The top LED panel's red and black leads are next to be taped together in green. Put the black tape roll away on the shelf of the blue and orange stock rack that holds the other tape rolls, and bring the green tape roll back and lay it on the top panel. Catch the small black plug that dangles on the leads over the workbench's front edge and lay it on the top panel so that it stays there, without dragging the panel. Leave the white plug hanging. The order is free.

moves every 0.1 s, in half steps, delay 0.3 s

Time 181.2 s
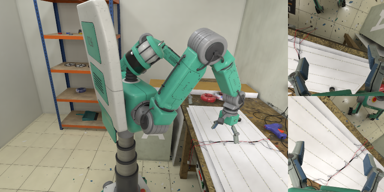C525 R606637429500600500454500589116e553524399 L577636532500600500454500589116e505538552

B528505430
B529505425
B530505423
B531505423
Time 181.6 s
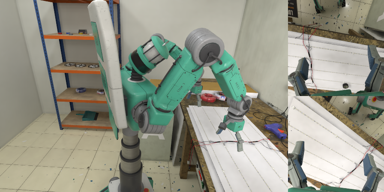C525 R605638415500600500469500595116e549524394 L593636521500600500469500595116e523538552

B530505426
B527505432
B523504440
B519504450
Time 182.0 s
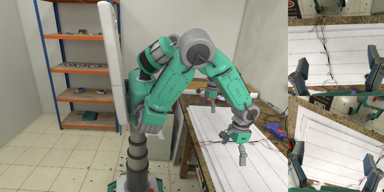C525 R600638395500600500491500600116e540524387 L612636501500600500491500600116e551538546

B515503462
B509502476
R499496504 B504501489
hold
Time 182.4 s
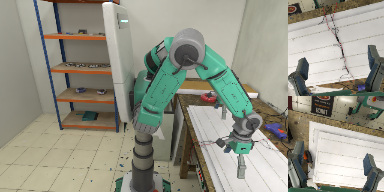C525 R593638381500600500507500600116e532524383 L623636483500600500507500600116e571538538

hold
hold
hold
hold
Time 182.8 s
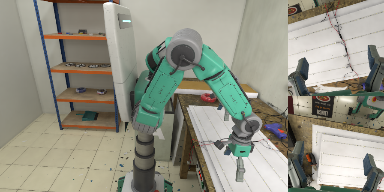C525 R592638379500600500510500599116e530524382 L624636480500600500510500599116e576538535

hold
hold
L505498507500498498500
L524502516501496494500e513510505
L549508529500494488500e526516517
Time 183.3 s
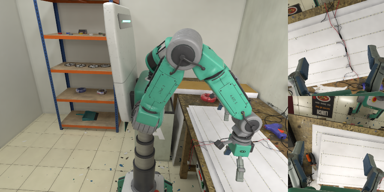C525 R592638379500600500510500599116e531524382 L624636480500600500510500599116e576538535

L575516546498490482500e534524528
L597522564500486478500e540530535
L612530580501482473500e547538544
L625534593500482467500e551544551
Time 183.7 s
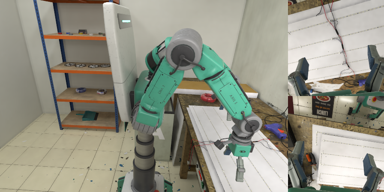C525 R592638379500600500510500599116e531524382 L631638484506600500507499600116e578539537

L628544609499482465500e550550555
L626550622501482465500e548556558
L616556630502484467500e547562560
L602560633502486469500e541564561
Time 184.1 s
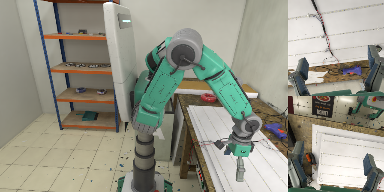C525 R592638379500600500510500599116e531524382 L656645501525597502494499600116e587546547

L586564632503488473500e536564558
L568562625504492477500e529560553
L549558613502496481500e522554547
L533552595503498485500e516548540
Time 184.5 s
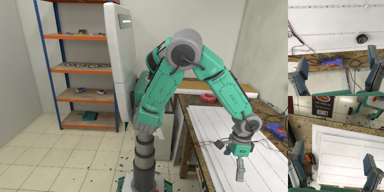C525 R592638379500600500510500599116e530524382 L679658528544589508483500599116e596558561

L521542575502498487500e512540530
L511528553502498491500e508530521
L504516530
hold
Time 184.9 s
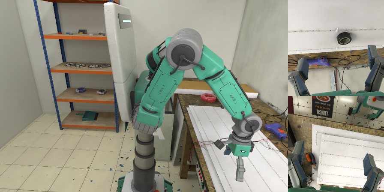C525 R592638379500600500510500599116e530524382 L689670550554584511480500598116e600569572

L496498503
hold
hold
hold
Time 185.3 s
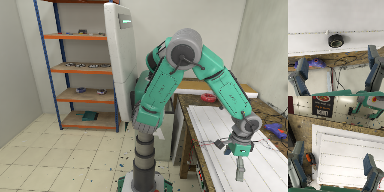C525 R592638379500600500510500599116e530524382 L690674556556582512479500598116e601572575

hold
L496496501
L496494499
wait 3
L507506503500500500460
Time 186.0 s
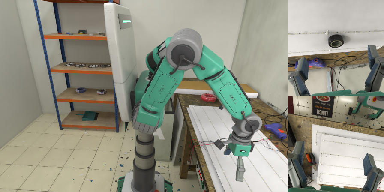C525 R592638379500600500510500599116e530524382 L690673556556582512479500598116e601572575

L516518507500500500460
L526532507500500498460
L532538508
L528540507500500500464
L520536506
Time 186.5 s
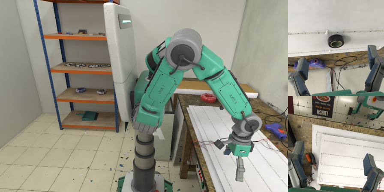C525 R592638379500600500510500599116e530524382 L692675556556582512479500598116e602574574

L513530504
L509524502
L504512501
L498502502500500498500
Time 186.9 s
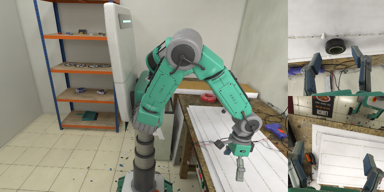C525 R592638379500600500510500599116e530524382 L698684558555582512479500598068e605585573

L496496501
L496496501500500498460
L498496500500500500460
L496496501500500500460
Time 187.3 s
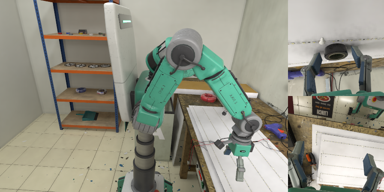C525 R592638379500600500510500599116e530524382 L700688558556582512479500598068e606588572

hold
L496498501500500500460
L498498500500500500490
L498498500500500500490
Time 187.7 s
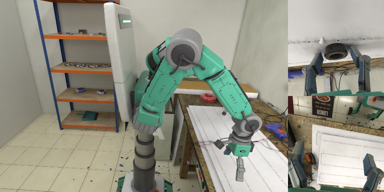C525 R592638379500600500510500599116e530524382 L700687558556582512479500598052e606588572

L496496501500500500490
hold
hold
hold
hold
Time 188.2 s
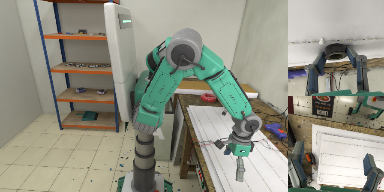C525 R592638379500600500510500599116e530524382 L700688558556582512479500598048e606588572

hold
R495500515 L498480500
R490504533 L498458500e495484513
R484510554 L492430500e488462521
R480514573 L483412497e482444520
R475518587 L459408490e473426516
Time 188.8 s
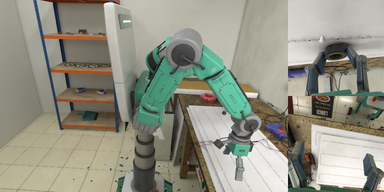C525 R591638381500600500510500599116e530524383 L700685558556582512479500598048e606588572

R473520591 L438414486e464416513
R475518589 L423420483e459414510
R479516578502498500500 L418424480e455418509
R483512558 L418426478e453424509
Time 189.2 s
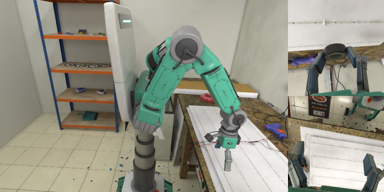C525 R587642396500600500510500599116e533522391 L694669556556582512480500598048e602575576

R489508539 L418426480e449430510
R493502518 L418426480e445434511
L416426478e443438511
R498496498 L416426478
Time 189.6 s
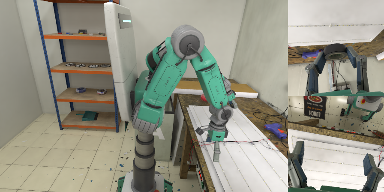C525 R584645411500600499510501600116e536521402 L678653552557582511480500598048e592556578

L416426478
L418426480
L418426480e434456515
L418426478
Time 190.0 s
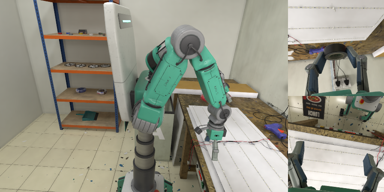C525 R583646412500600500509500600116e536521403 L661638548557582512480500598048e578541581

L418426478
L418426478
L416426478500502500500e430476526
L416426478e447498549
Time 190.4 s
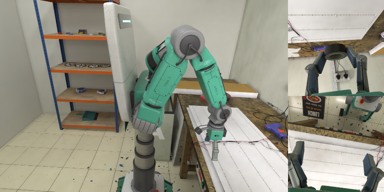C525 R583646412500600500509500600116e536521403 L644623543557582512480500598048e563531583

L418426480500500502500e467516568
L421426481e483526569
L421426481e492530563
L418426480e500530551
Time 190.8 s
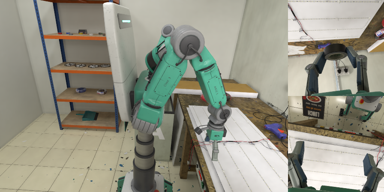C525 R583646412500600500509500600116e536521403 L627608539557581511481500598048e548526589

L418426480e506526540
L422430479e514522528
L431438481e520520516
L446452484e522516510
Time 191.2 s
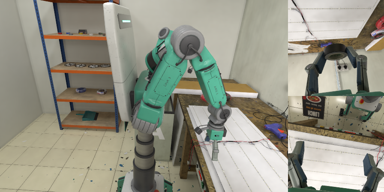C525 R583646412500600500509500600116e537521403 L611592535557581511480500598048e544531603

L463466489e521512504
L482480493e515506501
hold
hold
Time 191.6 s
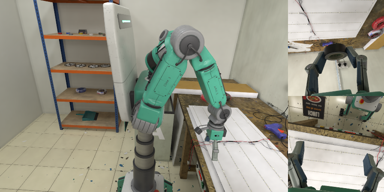C525 R583646412500600500509500600116e537521403 L598581531557582511481500598048e546535607

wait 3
R498496498
R496496499
hold
hold
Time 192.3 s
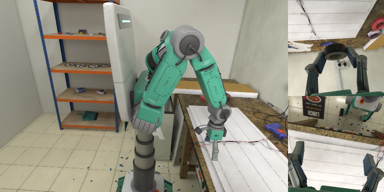C525 R583646412500600500509500600116e536521403 L597580531556582511480500598048e548536607

hold
R498494498 L496494499
R498486498e502490502 L496486499e502490500
R498476498e504478501 L496474499e502478500
R500464498e506466501 L498464498e504466499
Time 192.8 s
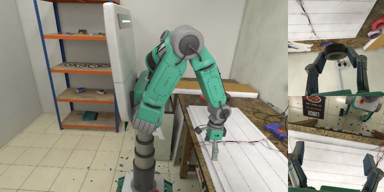C525 R583646412500600500509500600116e536521403 L597580531556582511480500598048e548536607

R498454498e502460500 L498454498e502460500
R498444500e493454497 L498444498e500456500
R496446501e495456497 L496446499e498456498
R498452498e502458500 L496452499e500458500
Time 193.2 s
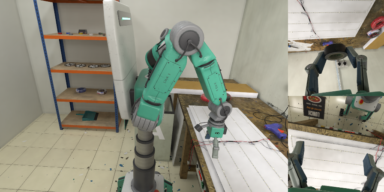C525 R583641412500600500510500600116e536517403 L597575531556582511480500598048e548532607

R498458498e506460501 L498456498e502458500
R500456498e504460499 L500454500e502458500
R498458498e504460499 L498456500e502458500
R498456498e504460499 L496456499e502458500
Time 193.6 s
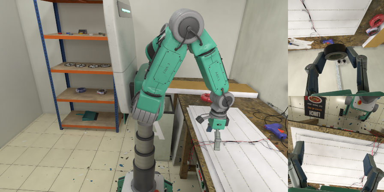C525 R583630412500600500509500600116e534507403 L596565531556582511480500598048e547523607

R496458499e506460501 L496458499e504458499
R498456500e504458501 L498456498e504458499
R498456500e504458499 L498454498e502458500
R498456500e504458499 L498454498e502458500
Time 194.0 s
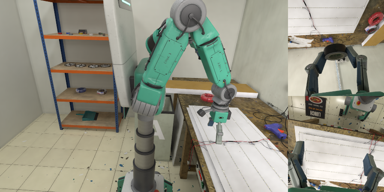C525 R583622412500600500509500600116e534498403 L597556531556582511480500598048e547514607

R498454498e502458500 L498452498e502458500
R496456499e504458499 L498456498e502458500
R498454498e502458500 L496454499e502458500
R498456498e504460499 L496456499e502458500
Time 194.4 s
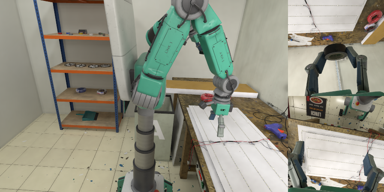C525 R583613412500600500509500600116e535489403 L597547531556582511480500598048e547505607

R498458498e506460499 L498456498e502458500
R498462498e510462500 L498462498e504458499
R498470498e515466503 L498470498e506462501
R498482498e513478502 L498482498e506478501
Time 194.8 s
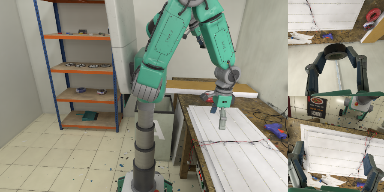C525 R583604412500600500509500600116e534480403 L597538531556582511480500598048e547496607

Re506494499
hold
hold
hold
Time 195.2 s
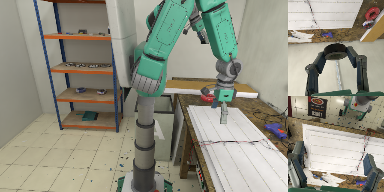C525 R583598412500600500509500600116e536473403 L597532531556582511480500598048e548488607

hold
B499501501
B495505504
B489510509
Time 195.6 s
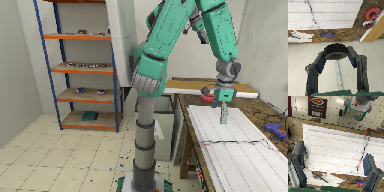C525 R583598412500600500509500600116e536473403 L597532531556582511480500598048e548489607

B483516515
B477522521
B471528526
B465532530
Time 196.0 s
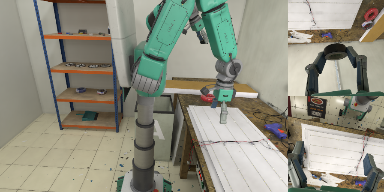C525 R583599414500600501508499600116e535473405 L595532533556582513479499598048e545489610

B460536535
B456539539
B452542542
B449545544
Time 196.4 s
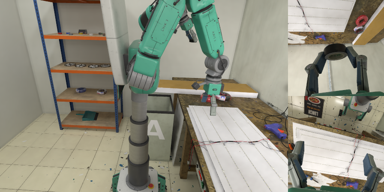C525 R577598432500600500501500600116e530473421 L580532552555582516472500596048e524489626

B447547546
B446548547
B444548548
B444549548
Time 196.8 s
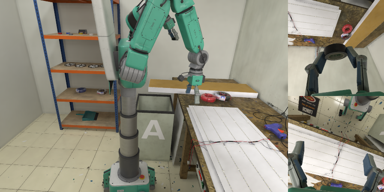C525 R564598461500600500489500599116e520473442 L553532580553582523461500592048e490489645

B446548547
L495496497 B448547546
B450544544
B453542541
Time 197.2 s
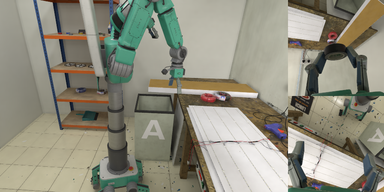C525 R545598491500600500475500597116e504473466 L518532608549582530448500586048e446489663

B457538537
B462534533
B467530530
B472526525
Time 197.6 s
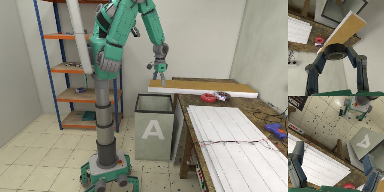C525 R524598517500600500463500593116e487473487 L482533629545582535438500578048e405488674

B478520519
B485514514
B491509509
hold
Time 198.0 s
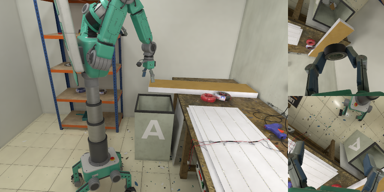C525 R508598532500600500455500589116e474474499 L456532640542582539431500572048e376488678

B501505503
B504512508
B506522514
B507530519
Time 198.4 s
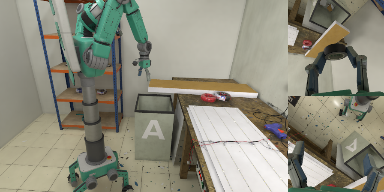C525 R503598537500600500452500588116e470474503 L448532644541582541429500570048e366488679

R487492517 B509538525
B511545530
B512551534
B513556537
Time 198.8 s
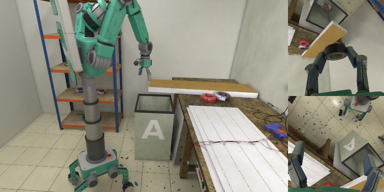C525 R503599546499600501449499586116e469473514 L445532650538582543426499568048e359489686

B514561540
B515564544
B515567546
B515570547
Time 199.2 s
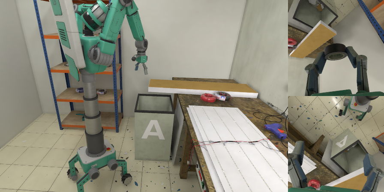C525 R496598580500600500441500581116e466473542 L428533678535582546420500560048e339490704

B515572548
B516572548
B516572548
B515570546
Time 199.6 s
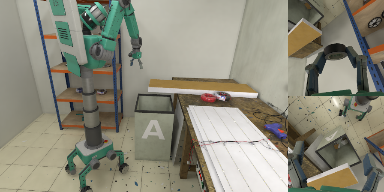C525 R484598619499600500431500572116e459473578 L404532707528582550413500549048e313489721

B514566544
B514562542
B513557539
B512552535
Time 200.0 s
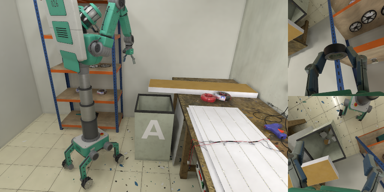C525 R465598660500600500422500562116e447473616 L373532737521582553407500537048e282489737

B510545530
B509538526
B508531521
B506523515
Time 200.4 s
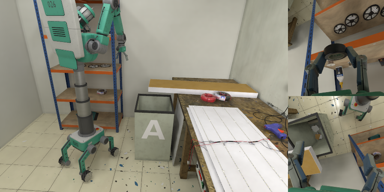C525 R444598691500600500415500553116e433473644 L344533757515582555403500526048e255488746

B503515510
B501506505
hold
hold
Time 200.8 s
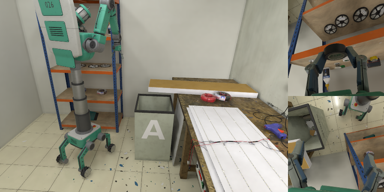C525 R432598707500600500412500547116e424473660 L328533766512582556402500520048e241488750

hold
hold
hold
hold
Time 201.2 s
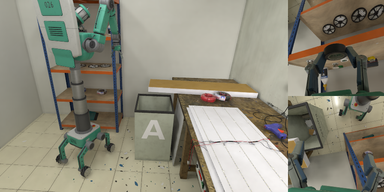C525 R431598709500600500411500547116e423474661 L327532766511582556402500519048e239487750

hold
hold
hold
hold
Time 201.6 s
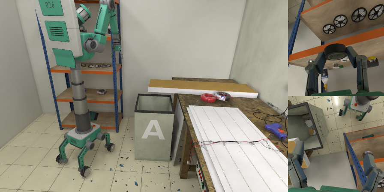C525 R431598709500600500411500547116e422473662 L327532767511582556402500519048e237489751

B502497499
B509489496
B519477491
B528465488
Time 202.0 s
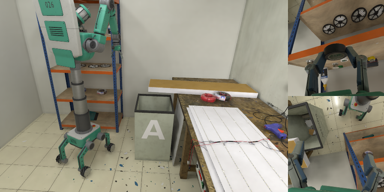C525 R431598709500600500412500547116e422473662 L326532767511582556402500519048e237489751

B532459486
B532460486
B526468488
B517481492
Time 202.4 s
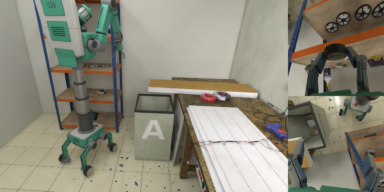C525 R440597709501600500413501548116e433474662 L336533770513582556402501521048e251488755

hold
hold
hold
hold
